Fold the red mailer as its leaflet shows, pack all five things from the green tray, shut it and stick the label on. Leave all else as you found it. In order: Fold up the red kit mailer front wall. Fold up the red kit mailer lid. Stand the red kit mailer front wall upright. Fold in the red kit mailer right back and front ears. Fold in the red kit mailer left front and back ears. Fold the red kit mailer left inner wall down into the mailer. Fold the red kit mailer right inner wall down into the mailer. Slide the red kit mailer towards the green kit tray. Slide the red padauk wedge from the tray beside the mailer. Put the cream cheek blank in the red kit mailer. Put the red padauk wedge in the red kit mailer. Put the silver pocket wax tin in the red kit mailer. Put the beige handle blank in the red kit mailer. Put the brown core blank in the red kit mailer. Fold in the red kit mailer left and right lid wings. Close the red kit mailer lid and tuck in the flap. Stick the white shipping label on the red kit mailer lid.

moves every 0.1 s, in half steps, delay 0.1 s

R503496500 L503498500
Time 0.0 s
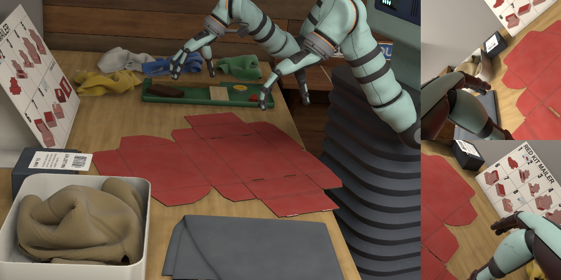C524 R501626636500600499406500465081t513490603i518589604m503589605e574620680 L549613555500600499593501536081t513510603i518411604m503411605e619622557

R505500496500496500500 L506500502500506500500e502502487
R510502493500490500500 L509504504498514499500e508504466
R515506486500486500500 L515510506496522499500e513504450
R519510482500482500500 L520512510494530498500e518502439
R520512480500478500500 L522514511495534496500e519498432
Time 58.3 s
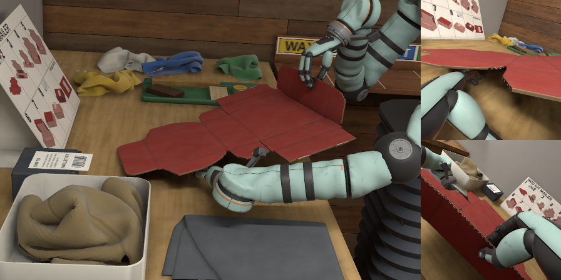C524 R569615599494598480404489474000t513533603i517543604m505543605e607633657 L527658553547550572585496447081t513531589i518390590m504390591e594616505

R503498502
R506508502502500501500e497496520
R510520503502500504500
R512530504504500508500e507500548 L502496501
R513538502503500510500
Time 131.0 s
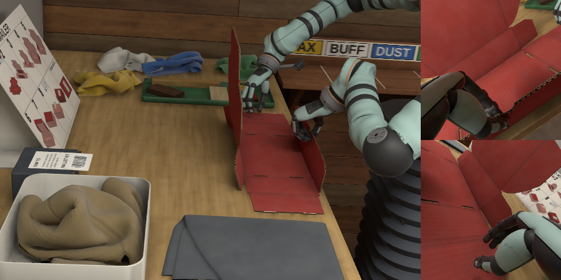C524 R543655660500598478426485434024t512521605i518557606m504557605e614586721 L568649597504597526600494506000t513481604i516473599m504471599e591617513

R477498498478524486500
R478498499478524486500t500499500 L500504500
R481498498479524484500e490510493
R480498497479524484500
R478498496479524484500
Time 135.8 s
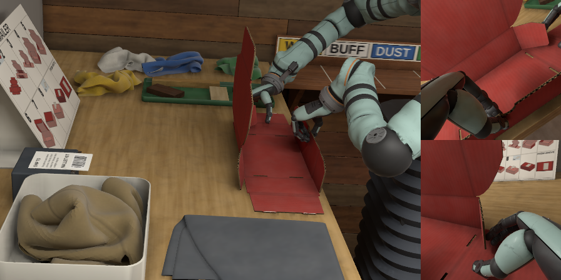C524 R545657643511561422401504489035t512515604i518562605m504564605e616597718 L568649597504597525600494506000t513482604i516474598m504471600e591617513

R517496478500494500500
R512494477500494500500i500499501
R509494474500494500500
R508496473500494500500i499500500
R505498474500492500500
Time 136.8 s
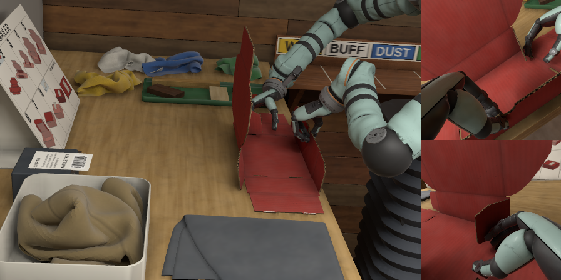C524 R548656631519561423403504478035t512515604i517562605m504564605e609597714 L568649597504597525600494506000t513482604i516474598m504471600e591617513

R495496486
R498496493
hold
Ri500501500
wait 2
R501498496
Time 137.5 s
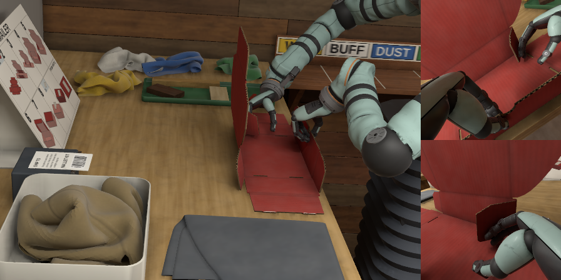C524 R547656628521561424403504476036t512515604i518563605m504564605e607598712 L568649597504597525600494506000t513482604i516474598m504471600e591617513

R498498493
R498498493
R499498494
R501498496
R501498498500498500500i500499500
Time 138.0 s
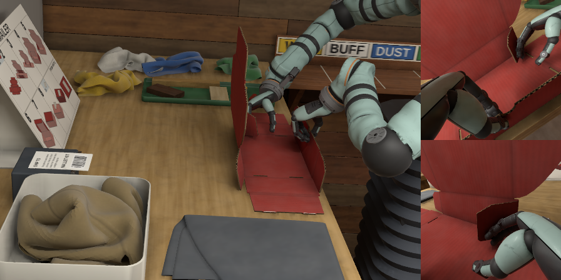C524 R546656627521561424403504476036t512515604i518564605m504563605e606598712 L568649597504597525600494506000t513482604i516474598m504471600e591617513

R506496512
R513494530
R520492547
R522492557502500501500i500501500
R520488560502498504500
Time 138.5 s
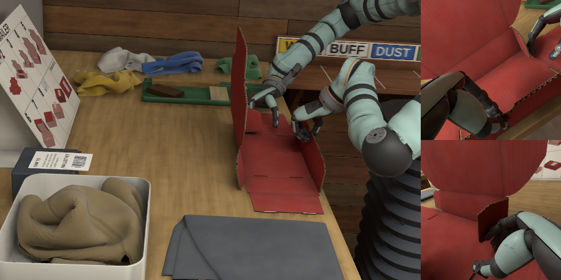C524 R549656634522561424403504475035t512515604i518562605m504563605e612598715 L568649597504597525600494506000t513482604i516474598m504471600e591617513

R518484556504496505500
R512488534
hold
hold
hold
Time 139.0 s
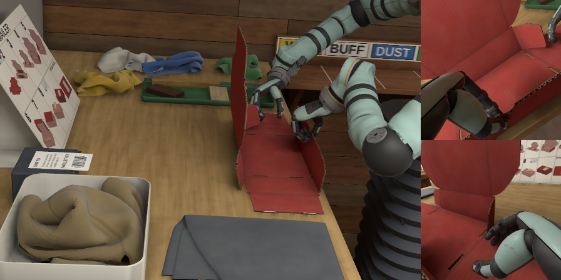C524 R552654645521563426403502474036t512515604i518563605m504563605e620596720 L568649597504597525600494506000t513482604i516474598m504471600e591617513

hold
R509490524501498506500t500503500i500497500m500497500
R520486547504494511500t500505500i500495500m500495500
R536488549508492516500i500495500m500495500
R548490539512488521500t500505500i500495500m500495500e550480520
R556492529513486522500t500504500i500495500m500495500
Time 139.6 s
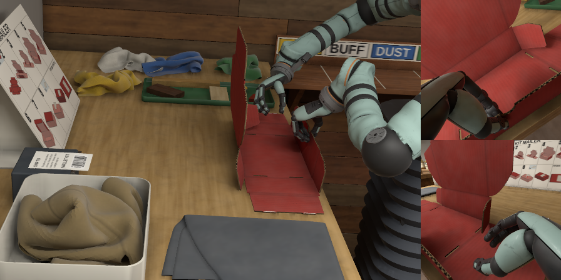C524 R556652653519567429405495470028t512519605i518559605m504559605e628595723 L568649597504597525600494506000t513482604i516474598m504471600e591617513

R560496523514486525500t500504500i500495500m500495500
R564498515514486525500t500505500i500495500m500495500 Lt503475492i498512490m500501499
R565500506514484525500i500495500m500495500
R562508487512486521500t500505500i500495500m500495500
R556514469508490519500t500505500i500495500m500495500
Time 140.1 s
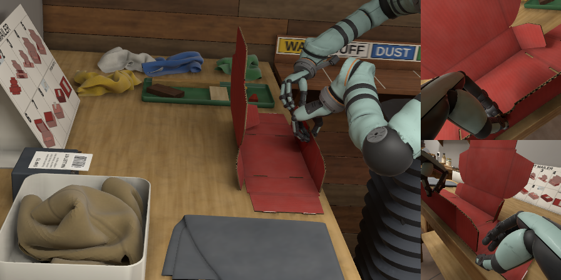C524 R573651659510580441413478456014t513525605i518552605m504552605e644590727 L568649597504597525600494506000t513482604i516474598m504471600e591617513

R548516456508490516500t500505500i500494500m500495500
R541516448509490514500t500505500i500494500m500495500
R522516441506494509500t500505500i500494500m500495500e454494501
R504514438504496505500t500505500
R493508452t500503499i499496499m500499499
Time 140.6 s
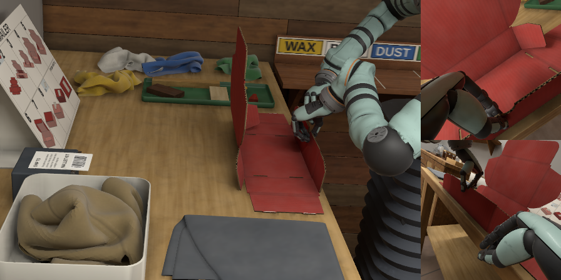C524 R584657647502585448421470447000t513532605i518544606m504544606e644591727 L568649597504597525600494506000t513481604i516474598m504471600e591617513

R490500473500500500500t501513495i499491496m500495497
R494498488t503522490i498486493m500492496
Rt505530484i498480489m501490495
Ri497482490
Rt506525486
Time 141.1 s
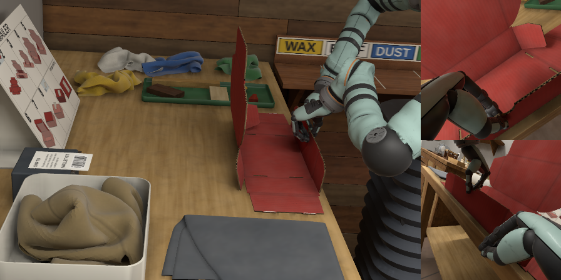C524 R582658640502585448421469447000t511538603i518540605m503540604e631588726 L568649597504597525600494506000t513482604i516474598m504471599e591617513

hold
Rt505521488i498485492m502493496
hold
R501498498
Rt505520489
Ri498485492
hold
Rt505519489
hold
Rt505519490i498486493m502494497
hold
Rt504516491i498487493
Rt503511495i499491496m501496498
hold
Rt503509496i498494497m501497498
hold
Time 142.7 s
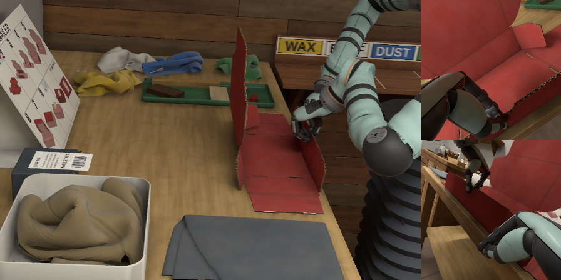C524 R582658640502585448421469447000t512541602i520538604m503540604e631588726 L568649597504597525600494506000t513482604i516474598m504471599e591617513

Rt502511495i496494497m501496498
Rt503513494i497491496
Rt505523487i498483491m501491495
Rt505522487i498484491
Rt503509496i498494497m501496498
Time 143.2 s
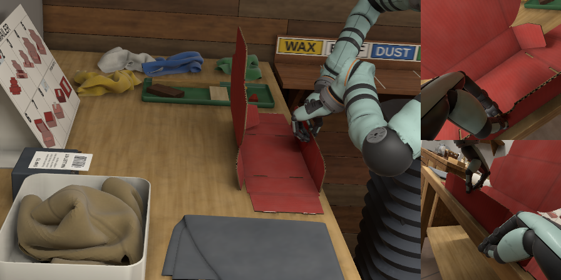C524 R582658640502585448421469447000t512542602i519538604m503541605e631588726 L568649597504597525600494506000t513482604i516474598m504471599e591617513

Rt503507497i499495497
Rt505519490i498487493m501492496
Rt505522486i497484491m501490494
R497494500t505522487m501491495
R493488502500500497500t505516491i498488494m502493496
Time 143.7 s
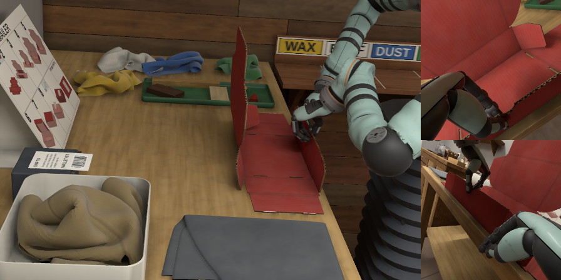C524 R582658640502585448421469447000t511544601i518537604m502540604e631588726 L568649597504597525600494506000t513482604i516474598m504471599e591617513

R488486503500498497500t505518490i498487493m502492496
R483488510500498497500t504515492i498489494m501492496
R482492514500496497500t503502500i499497499m501497499
R481492516498494496500i499498499e538540496
R480492517498496496500t502497502i500501501m502500500
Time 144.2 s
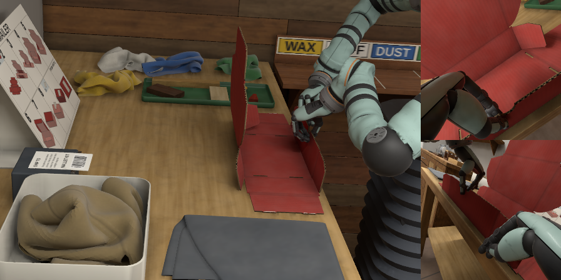C524 R579656643505585448422471445000t511545601i518537604m502540605e633589726 L568649597504597525600494506000t513482604i516474598m504471599e591617513

R478494513497496498500t503501500i500498499m502498498
R475492506497494498500t502500500
R478492503497494498500t503508496i498492496m501494497
R476492499497496498500t504515491i498487493m501492495
R474490498497496498500t504517490i499485492m501491495
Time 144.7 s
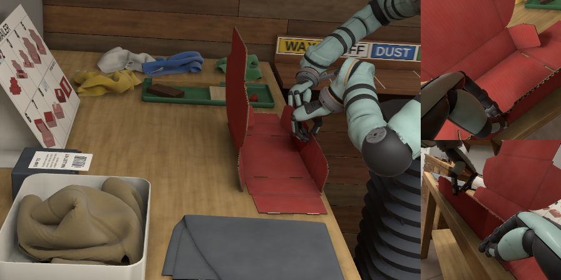C524 R572654646511583446424472442000t511545601i517539604m504542605e636596724 L568650597504597525600494506000t514481604i516473598m504471600e591617513

R475490496498496496500t505518489i499484491m501490494
R476490495500496497500t504519489i498484491
R477492490498494499500m500491495
R478494486498494499500t504512493i499491495m502495497
R479492484500494497500t504509495i499492496m502496498
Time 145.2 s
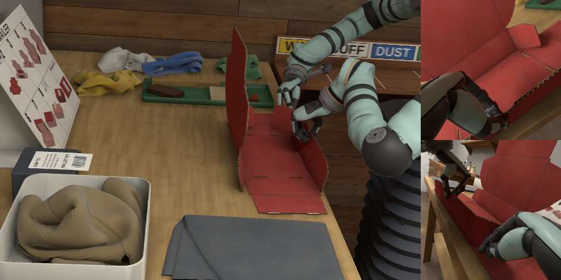C524 R566653645515582444426472439000t511547600i517536603m502539604e631599722 L568650597504597525600494506000t514481604i516473598m504471600e591617513

R479492484501494496500t504510495
R479494484501494496500t505514492i499489494m501493496
R480494483501492496500
R484496478501492496500t504513493i499490495m501494497
R485496476502492497500t504509496i499493497m502496498
